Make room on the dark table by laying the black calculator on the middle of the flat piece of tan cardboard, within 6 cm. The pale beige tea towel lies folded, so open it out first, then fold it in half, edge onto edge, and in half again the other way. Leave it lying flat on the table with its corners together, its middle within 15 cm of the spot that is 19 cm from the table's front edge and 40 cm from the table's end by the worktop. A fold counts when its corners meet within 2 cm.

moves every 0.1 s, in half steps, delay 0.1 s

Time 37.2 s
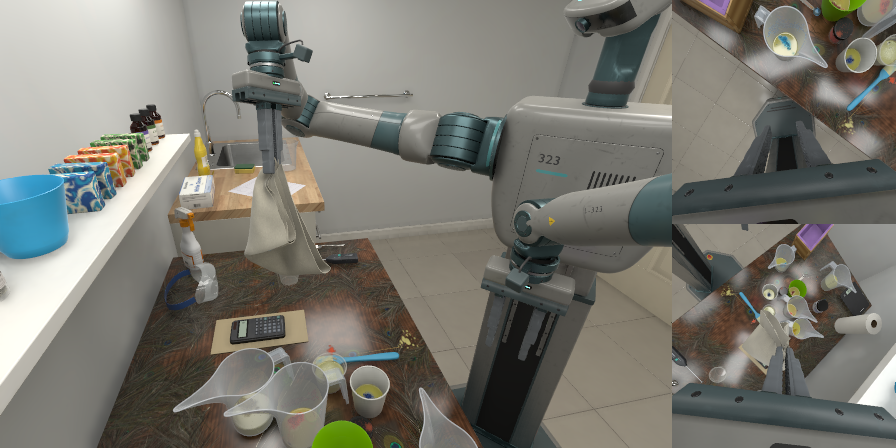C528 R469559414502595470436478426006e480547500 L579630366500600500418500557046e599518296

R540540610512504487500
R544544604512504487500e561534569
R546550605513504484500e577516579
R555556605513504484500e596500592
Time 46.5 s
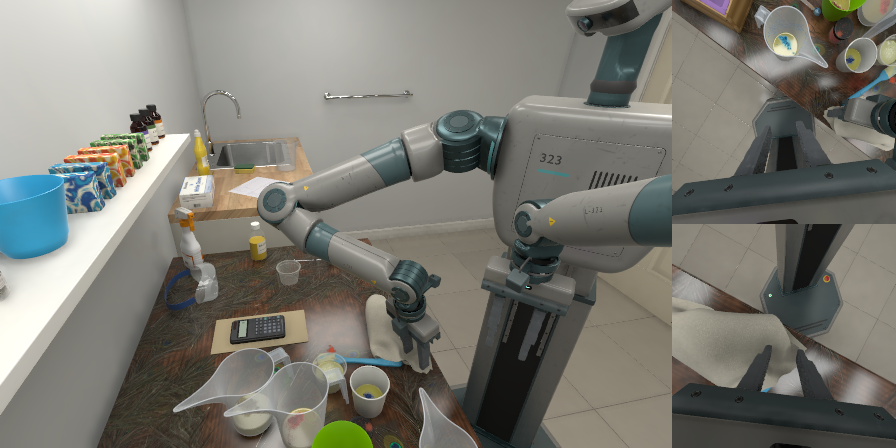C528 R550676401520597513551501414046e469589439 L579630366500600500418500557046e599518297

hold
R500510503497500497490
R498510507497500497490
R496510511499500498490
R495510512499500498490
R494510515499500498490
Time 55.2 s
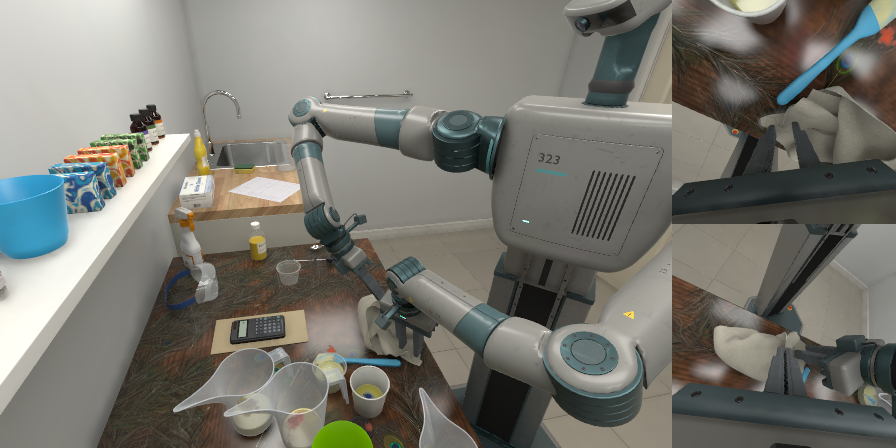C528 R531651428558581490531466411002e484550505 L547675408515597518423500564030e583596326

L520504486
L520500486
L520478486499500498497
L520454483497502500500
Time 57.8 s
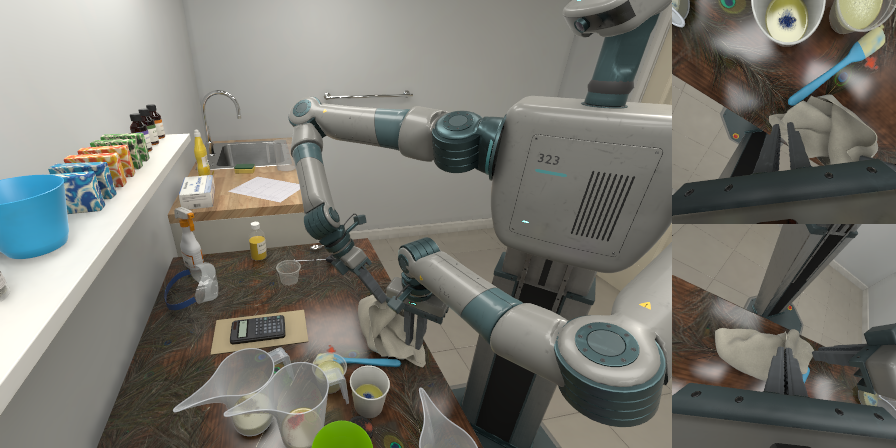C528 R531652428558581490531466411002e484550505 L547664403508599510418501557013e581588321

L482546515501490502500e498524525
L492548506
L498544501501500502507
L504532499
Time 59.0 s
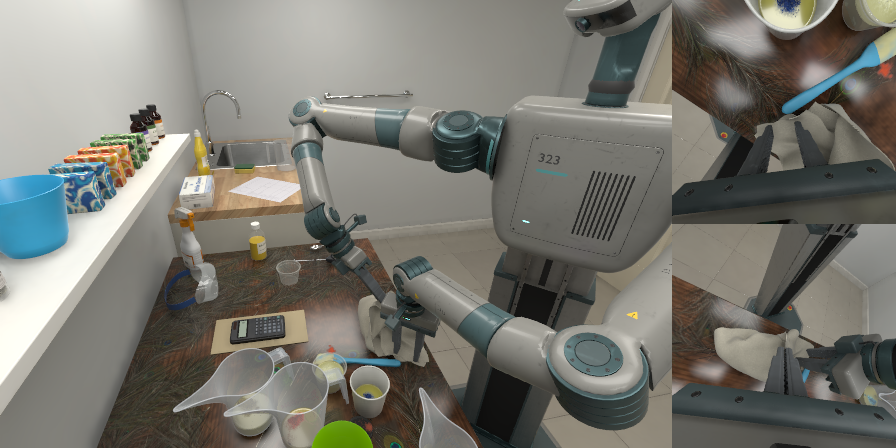C528 R531652428558581490531466411002e484550505 L544676405506599513413499549040e583596324

L509508495
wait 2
L503506500499500498492
L498506501499500498490
L497508503499500498490
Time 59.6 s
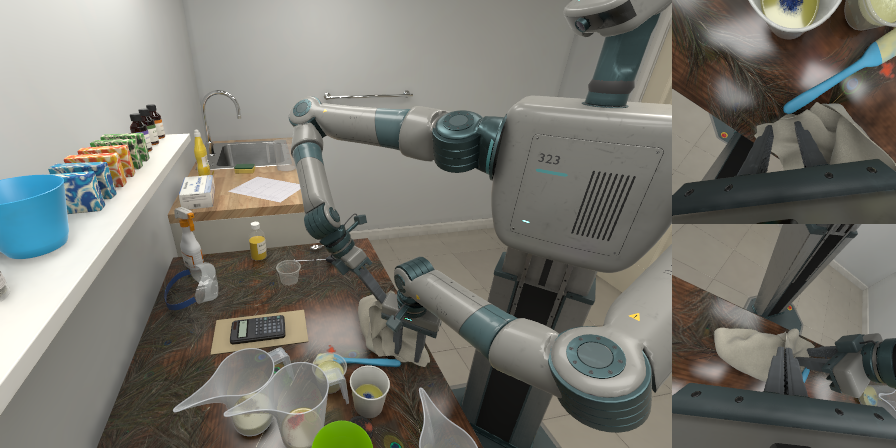C528 R531652428558581490531466411002e484550505 L545676405506599513413499549040e583596324

L495508504
L494508505497500500490
L492506506497500500490
L492506506497500500490
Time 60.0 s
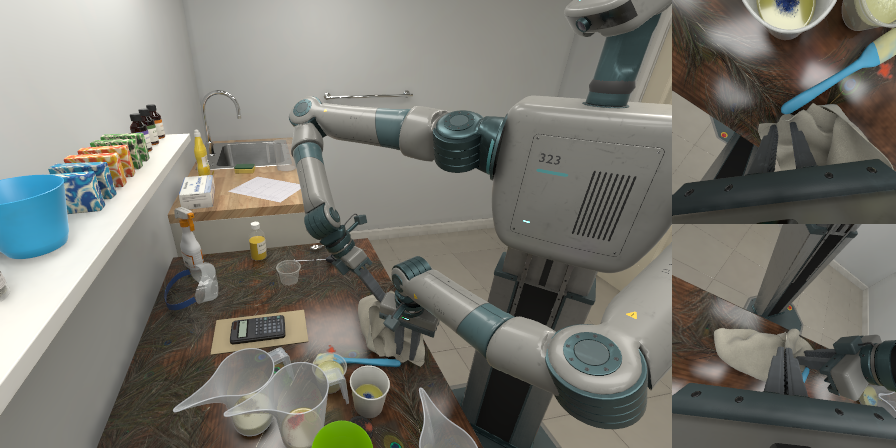C528 R531652428558581490532466411002e484550505 L544676406507599513413499549023e583596325

L492506506500500500490
L494506505500500500493
L493506504500500500494
L495506504
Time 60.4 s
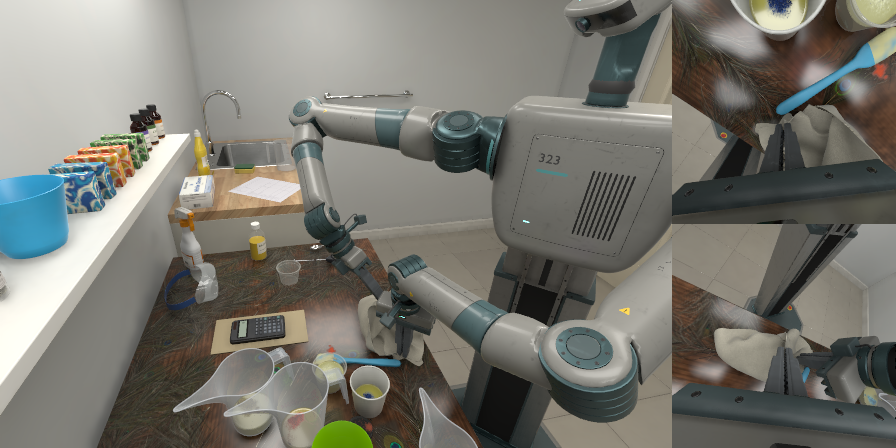C528 R531652428558581490531466411002e484550505 L542676406507599512413500549004e582596327

hold
hold
hold
L503492497
L505478496501502502500
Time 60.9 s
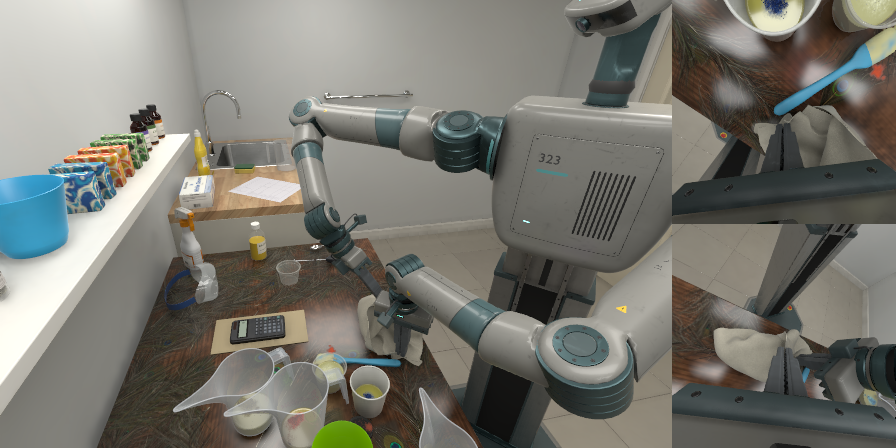C528 R531652428558581490531466411002e484550505 L541676407507599512413500549002e581596328

L505464493501504502500
L505456493e493472488
L506456492500504500500
L508458494500504500500
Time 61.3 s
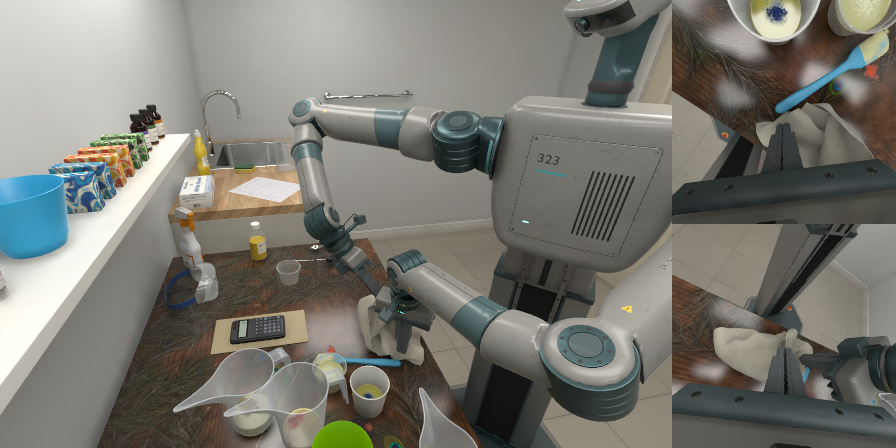C528 R531652428558581490531466411002e484550505 L541672406507599512414499551001e581593326

L506472495
L503484497
hold
hold
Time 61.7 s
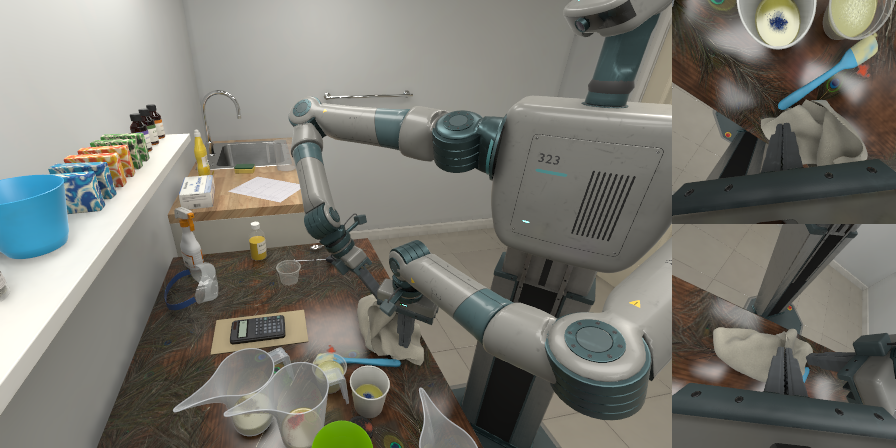C528 R531651428558581490531466411002e484550505 L542667405507599512415499552001e580590324

hold
L514506507503514497516
L525512511508528494533
L533518514511538491500
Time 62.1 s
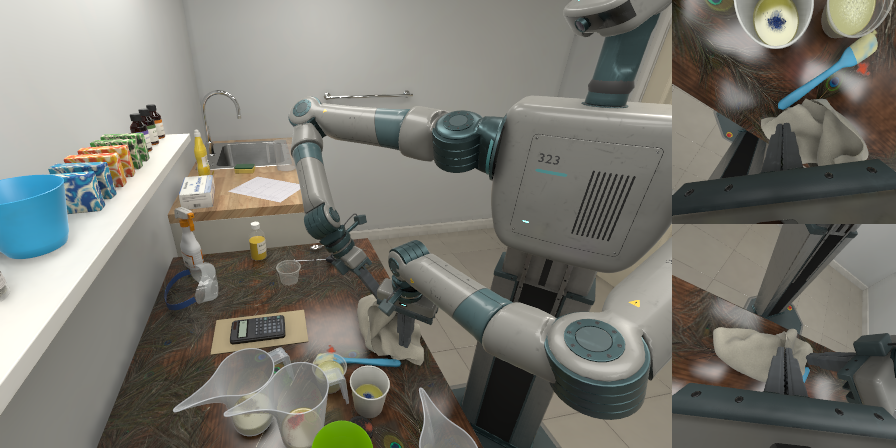C528 R531651428558581490531466411002e484550505 L543667405508599513417500556015e580590324

L533522511511540491508
L526528509508530491500
L519532507505520493500
L511538504
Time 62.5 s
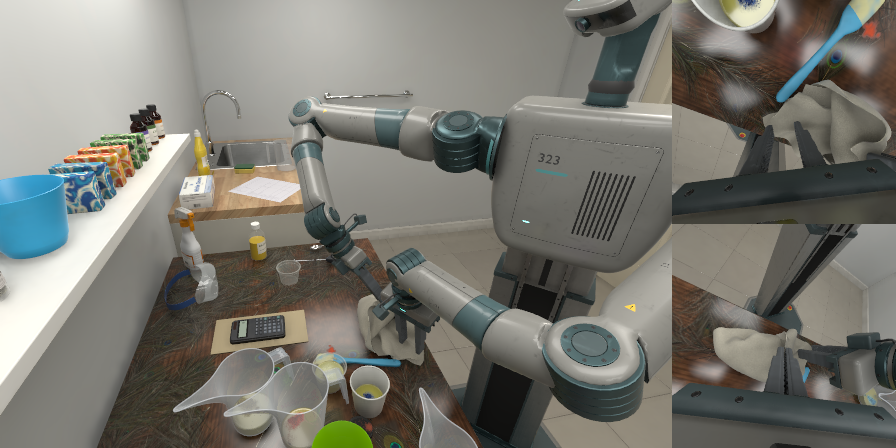C528 R531651428558581490531466411002e484550505 L547671407516597516430500571038e581593325

L507540502
L504530499
L503516500498500501492
L503514500
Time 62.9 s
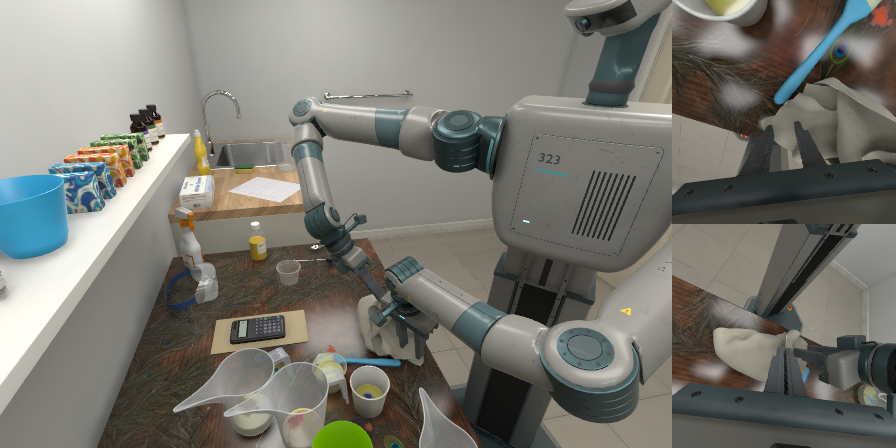C528 R531651428558581490531466411002e484550505 L548676408518597517432500574038e582596327

L500514503499500498490
L500514503499500498492
L500514503499500498490
L500514503
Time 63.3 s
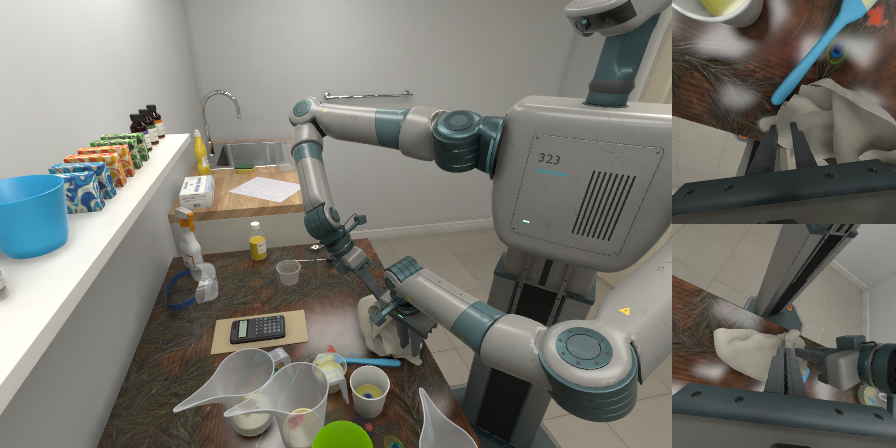C528 R531652428558581490531466411002e484550505 L547676409517597517433499574018e582596327

L500514503497500497491e500514516
L498514504e501516517
L500514506497498500495
L498514507497498500495
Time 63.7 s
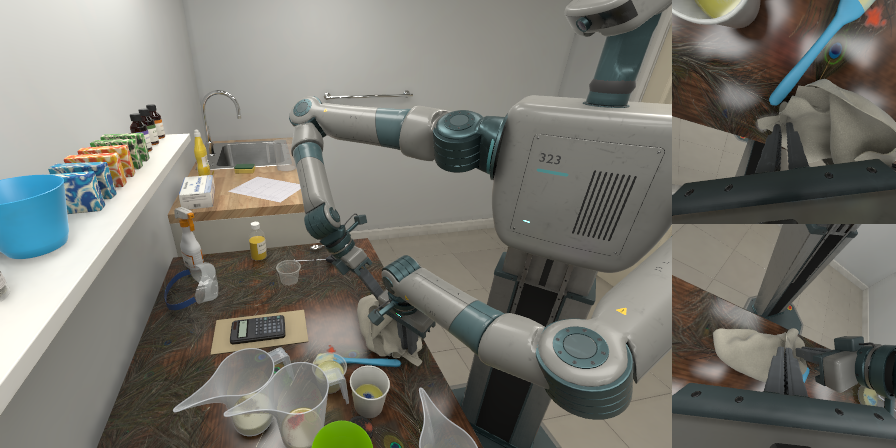C528 R531651428558581490531466411002e484550505 L546676409518597517433500574003e582597328

L498514507
L500514506500500500500
hold
hold
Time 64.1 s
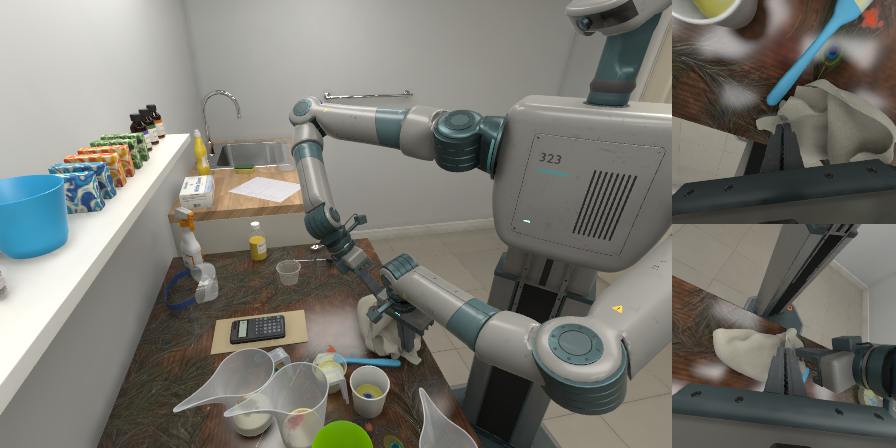C528 R531652428558581490531466411002e484550505 L546676410518597516433500574002e581597330

hold
R498482513504506499500 L498488501505498503500
R491464526509512498500 L491462502510498505500
R486450536512516495500 L487438503513498510500
R487446540513518497500e548472554 L487418506515498511500
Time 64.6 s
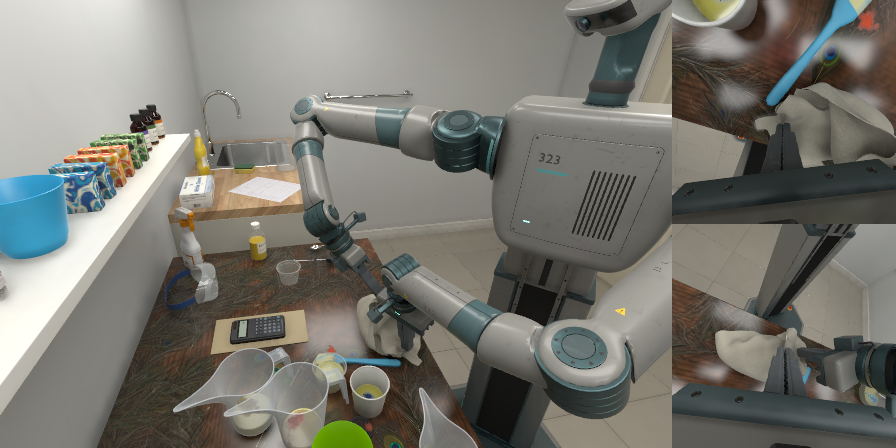C528 R530650429558581490530467410002e486548508 L546675410517597517432499574000e582597328

R483442545515520496500 L485410504514498514500
R481440552519522497500 L481404508514498517500
R476434562521526498500 L472398513512496521500
R473432567524530501500 L467392517512496527500e493456477
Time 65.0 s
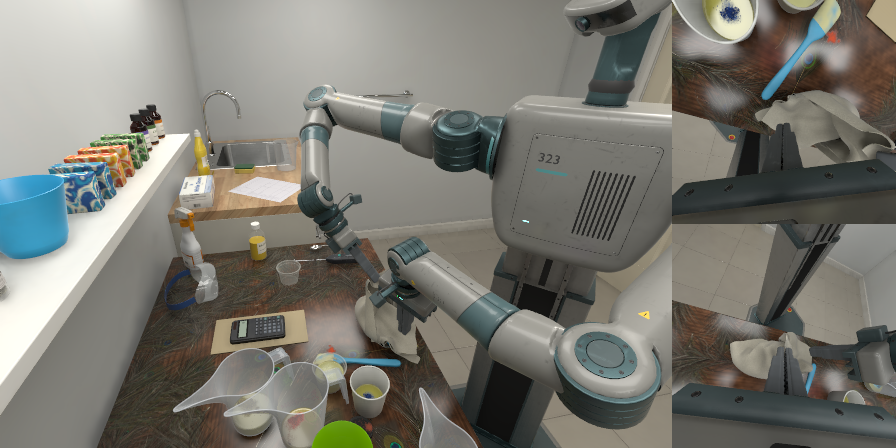C528 R526640438558580489517475405002e495542518 L542659411508596527432486572000e583592322

R472428573525532502500 L463384518512496529500e492450478
R472426579528534502500 L461378519511496532500
R470424580528534502500 L460376521511494532500
R472426576527532501500 L463382521512494529500
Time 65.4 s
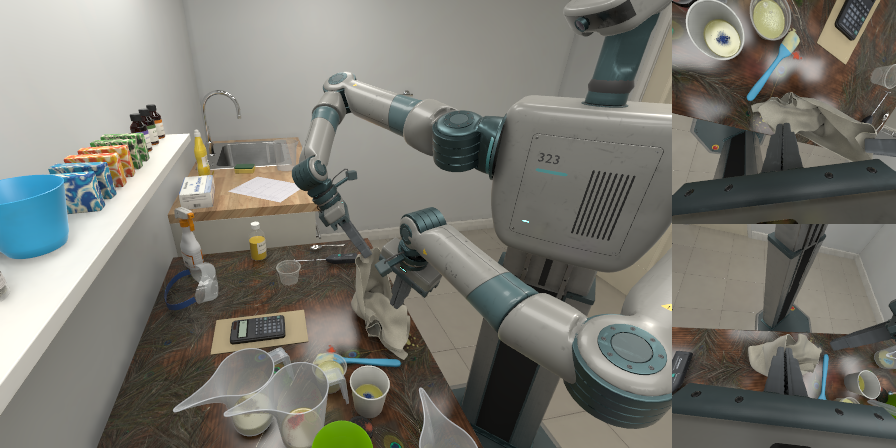C528 R521627450556583490499489401002e509534528 L535640414492594533434470569000e582584317

R481448552518522500500 L476418515508496519500
R492474528 L488458507
L498490501501500504500
hold
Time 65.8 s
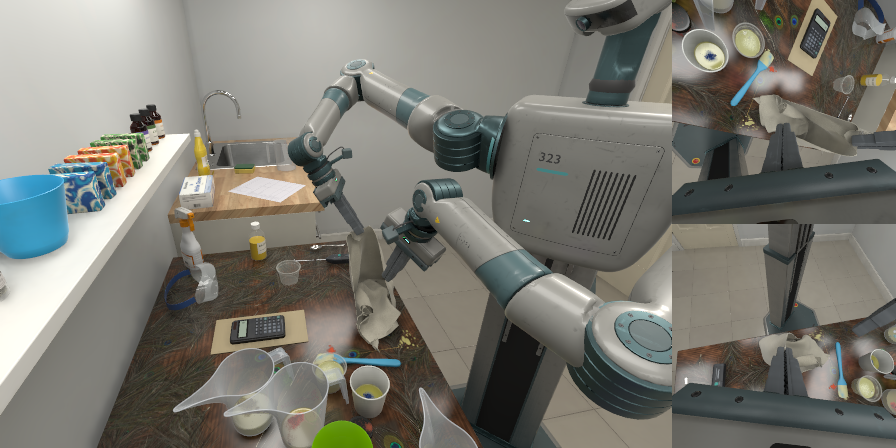C528 R517618460554584492484501401002e520527533 L530624417479590537437458565000e581579316

hold
hold
hold
R506498500
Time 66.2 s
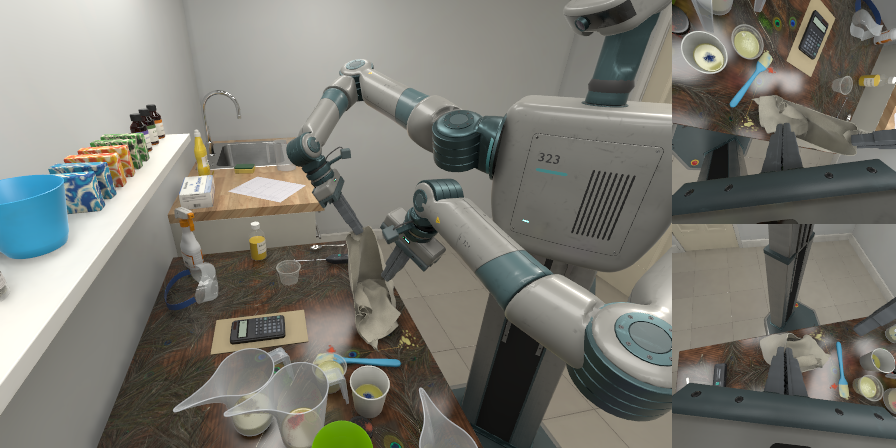C528 R517618460554584493484502401002e519527533 L530624417478590538438457565000e581579316

hold
hold
L503498500
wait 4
R498458504505514503500 L512498493498514507508
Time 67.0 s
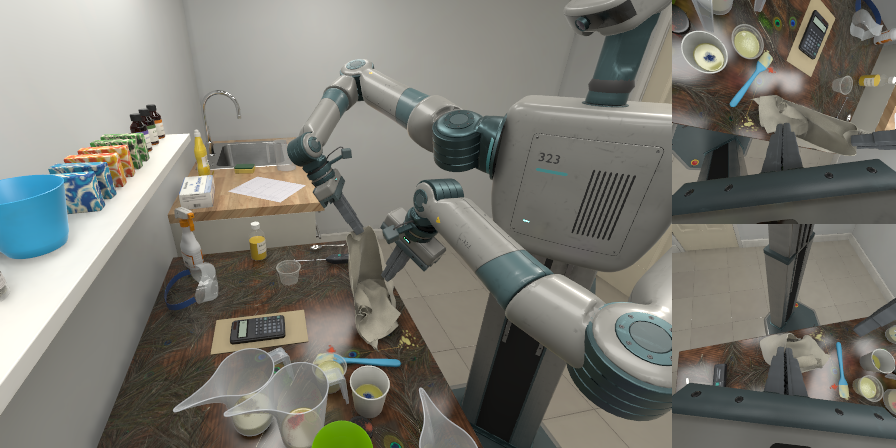C528 R517618460554584492484502401002e519527533 L530624417478590537438457565000e581579316

R494418508509528508500e557468518 L521498485495526512512
R491384511515538511500e577454524 L528498477493538519500
R492378509515540511500e578452521 L532498476491540521506
R491378511513540510500 L530498477491540521500
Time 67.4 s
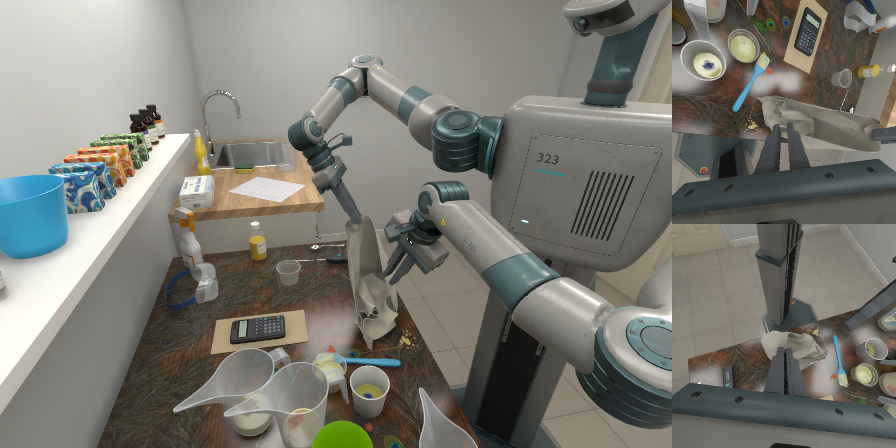C528 R516607461549586490471505404002e527522535 L532624415477590538449456573012e583578313

R488382510512540508500 L528500477493540519506
R488384507508542506500e562468508 L526500478493540519500
R491388505505544506500e556492513 L528498477493540519506
R491390502500544506500e548520520 L530498477491540521500
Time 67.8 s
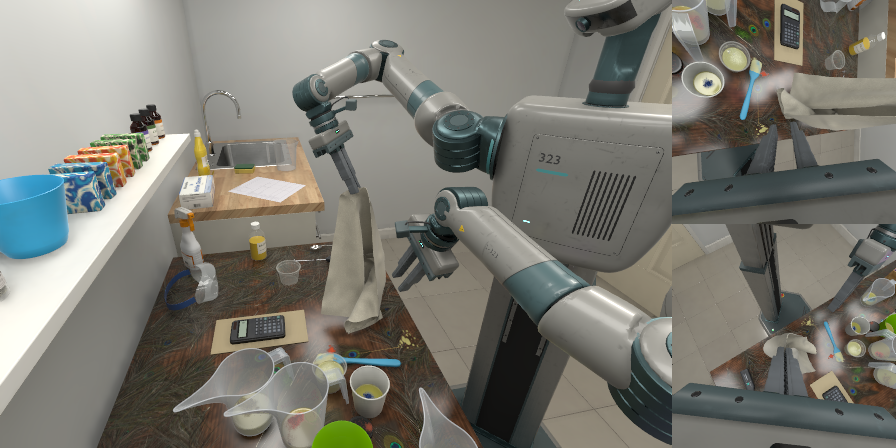C528 R513587463541590486449510415002e540513537 L537624410475588540474454585024e587577306

R493394501495544504500e536536522 L530498477493540519506
R493396501494544502500e524544519 L530500477493540519500
R493398498494544502500e511546517 L529498478493540519505
R493400498494544502500e506540513 L528500477491540521500
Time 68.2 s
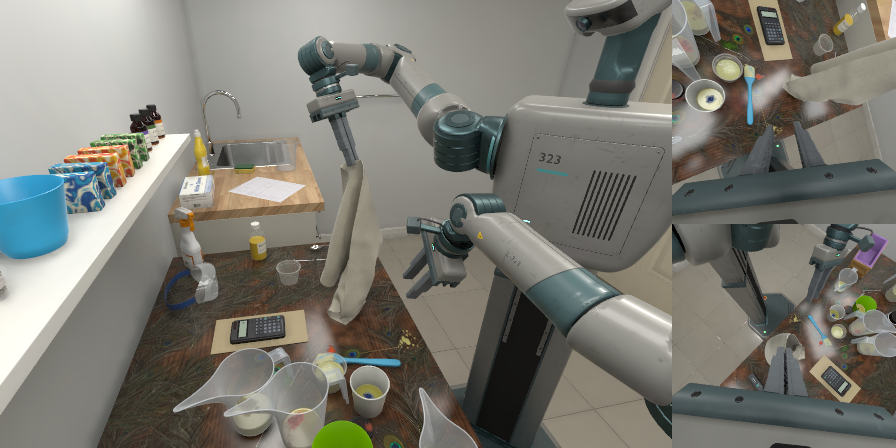C528 R512571463533591476430507429002e548518541 L541624407475587541497457590036e592575300

R495400497494544502500e498536510 L526500478491540521504
R495400497493544501500e492528506 L526502478491538521500
R498402494492544499500e496510501 L526504481492538522503
R499402493490544498500e494502500 L523504481491538523500
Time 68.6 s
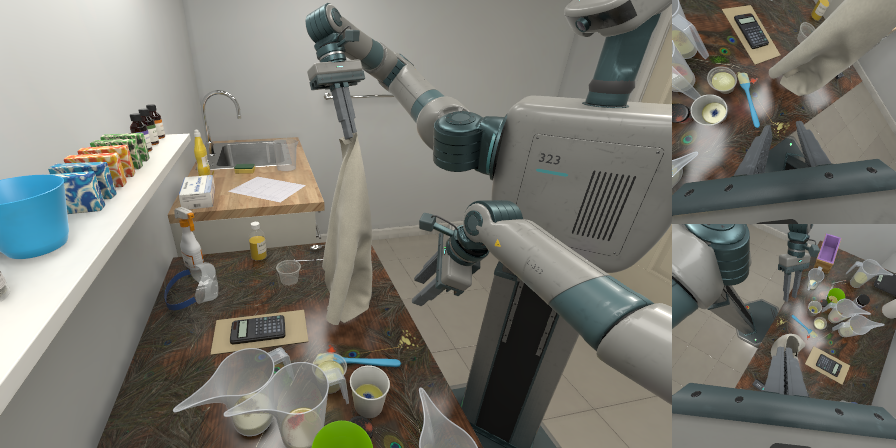C528 R510553462524591466414503449002e549524542 L545624403474586543524463589045e596572295

R501404492490544495500e487500498 L523506481491538523504
R502402490490544495500e479502497 L523504481491538523500
R501404492490542495500e488488495 L523506481492538522504
R502404490490542495500e491480492 L521504482491538523500
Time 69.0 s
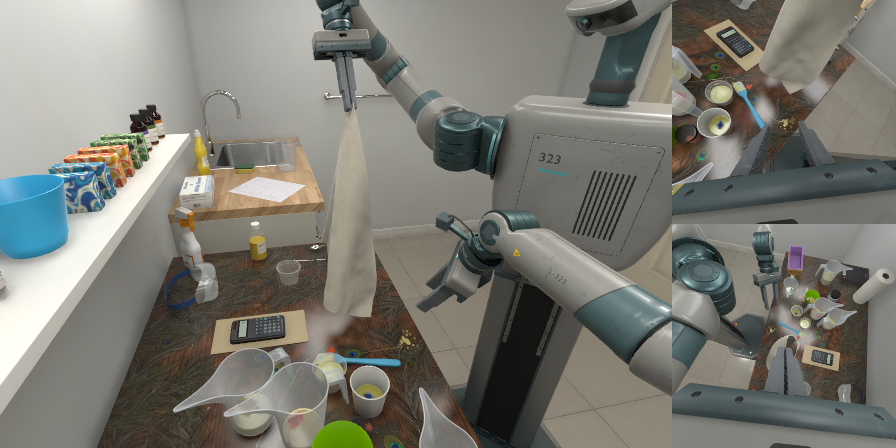C528 R509537461514589456404503474002e547524542 L549625399472585545549472583052e601571290

R502404490490542495500e491478492 L523506481491538523504
R502404490490544495500e481480490 L523506481491538523500
R501410492490540495500e478480490 L523504481492538522503
R502436493493528498500e482486491 L521506482492538522500
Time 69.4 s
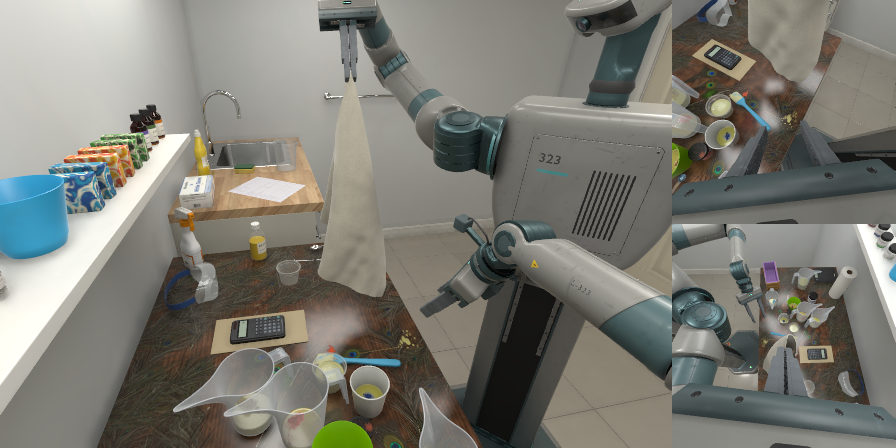C528 R509520459504586449400505499002e546519541 L552627396471583547570485570060e607569286

R503468497496514498500 L521504482491534521500
L517504489494524515500
hold
hold
